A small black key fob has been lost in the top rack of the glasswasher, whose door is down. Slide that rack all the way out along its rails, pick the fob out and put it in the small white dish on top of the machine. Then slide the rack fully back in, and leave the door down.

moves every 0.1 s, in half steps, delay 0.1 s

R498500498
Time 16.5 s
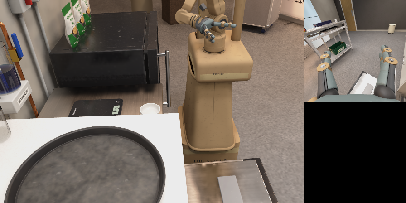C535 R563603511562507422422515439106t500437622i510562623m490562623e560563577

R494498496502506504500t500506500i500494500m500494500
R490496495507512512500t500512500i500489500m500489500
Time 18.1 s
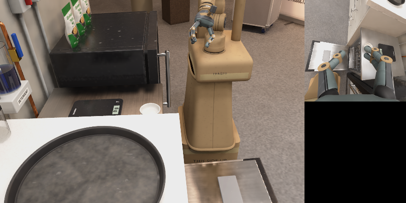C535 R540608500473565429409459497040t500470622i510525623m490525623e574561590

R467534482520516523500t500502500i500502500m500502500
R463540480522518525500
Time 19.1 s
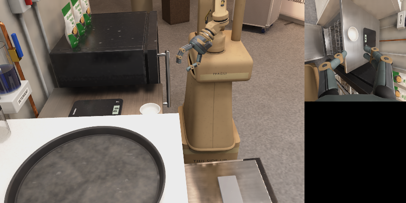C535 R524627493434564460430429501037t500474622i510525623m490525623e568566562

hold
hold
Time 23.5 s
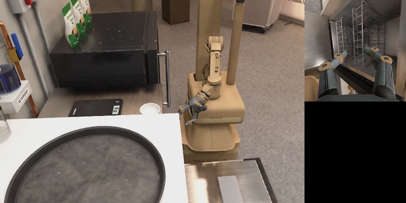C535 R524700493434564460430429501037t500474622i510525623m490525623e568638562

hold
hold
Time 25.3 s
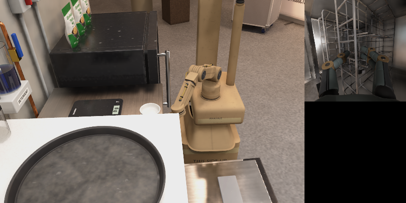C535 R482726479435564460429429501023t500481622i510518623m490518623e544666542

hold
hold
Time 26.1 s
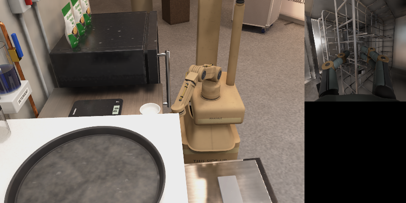C535 R482726479435564460430429501023t500481622i510518623m490518623e544666542

R496504496t500505500i500495500m500495500
R496504498t500505500i500495500m500495500
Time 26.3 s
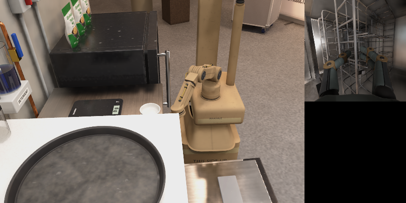C535 R481727479435564460430429501017t500484622i510515623m490515623e544666541

Rt500499500i500495500m500495500
R496502498t500499500i500495500m500495500
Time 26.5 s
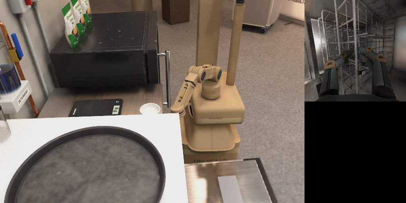C535 R481727478435564460430429501013t500485623i510513623m490513623e544667541

Ri500495500m500495500
Ri500495500m500495500
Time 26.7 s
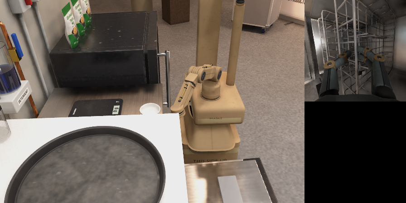C535 R481727478435564460429429501011t500484622i510510623m490509623e544667541

R500502500i500495500m500495500
R506502500i500500499m500495500
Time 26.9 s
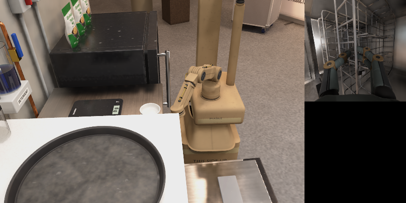C535 R481727478435564460429429501009t500484622i510509624m490507623e544667541

R520502499t500506498i500495497m500497498
R540502499t500515494i500487494m500491495
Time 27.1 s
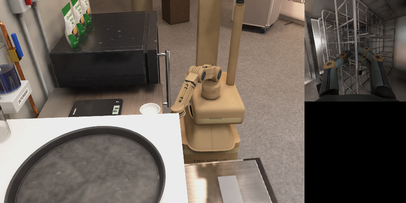C535 R482727478435564460430429501009t500484622i510510624m490505623e544667541

R566502498t500516493i500485494m500491495
R586500498t500515493i500484493m500490495
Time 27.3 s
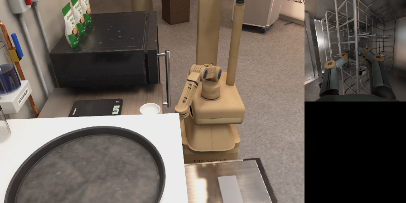C535 R487727478435564460430429501004t500488621i510510624m490504622e546665541

R600498499t500515492i500481491m500488493
R604500499t500517491i500479489m500486492
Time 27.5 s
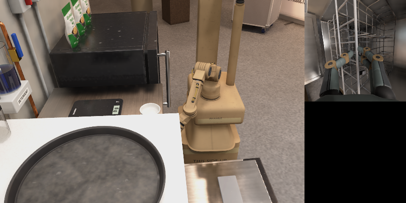C535 R501727478435564460429429501003t500489621i510509624m490504622e554659541

R604500497t500520489i500478488m500484491
R606500497t500520489i500477487m500484490
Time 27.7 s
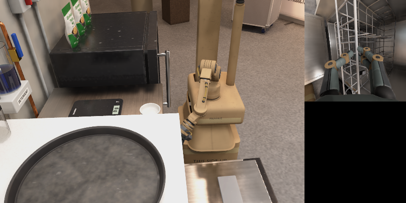C535 R510727478435565460429429501003t500489620i510509624m490504622e557658541

R606500497
R606500497
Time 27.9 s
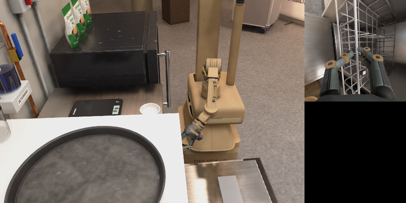C535 R521727478435565460429429501003t500489620i510509624m490503622e563656540

R604500497
R604500497
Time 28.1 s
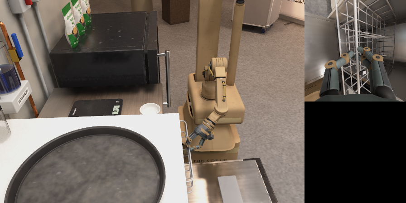C535 R533727478435565461429429501002t500489620i510509624m490503622e569655540

R606498497
R606498497
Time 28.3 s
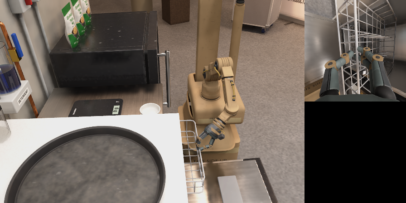C535 R545727478435565461429429501002t500489620i510509624m490503622e576656540

R602500497
R596500497
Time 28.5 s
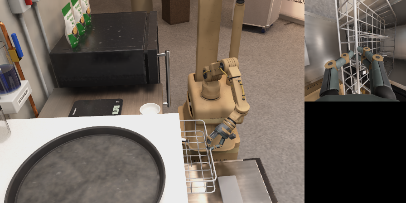C535 R556727478435565461429429501002t500489620i510509624m490503622e582657540

R578500499
R558500498
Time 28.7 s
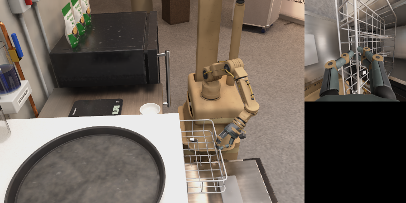C535 R567727477435565461429429501002t500490620i510509624m490503622e587659540

R542500499t500519490i500476486
R532498498
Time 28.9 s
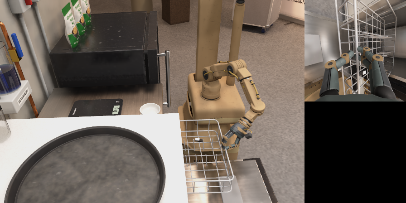C535 R572727477435565461429430501002t500490620i510509624m490504622e591660540

R516498499
R508498499t500517491i500475485m500482489
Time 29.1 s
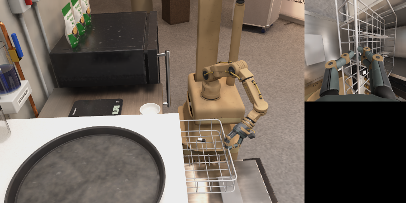C535 R574727477435565461429430501002t500491620i510510624m490504622e593662540

hold
hold
